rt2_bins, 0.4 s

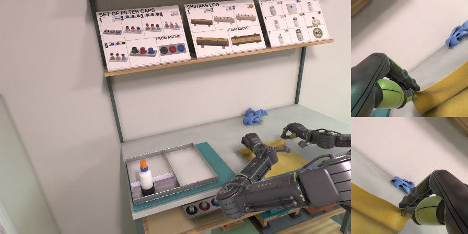R 589 -106 70, 65 5 -75, 75 6 66, 0, tips 15 42 125, 24 49 125, 6 50 127, -10 43 56, -22 42 51. L 588 106 69, 65 -10 -76, -75 12 -66, 0, tips 14 -43 125, 24 -49 125, 6 -47 125, -10 -43 56, -22 -42 51. Base. Camera -258 694 699, 88 -23 -41, -28 -95 -9

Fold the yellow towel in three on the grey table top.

0 162 128 156 126 151 128 255 128 128 128 128 128 128 128 128 128 128 128 128 128 128 128 162 128 158 131 151 128 255 128 128 128 128 128 128 128 128 128 128 128 128 128 128 128 128 128 128
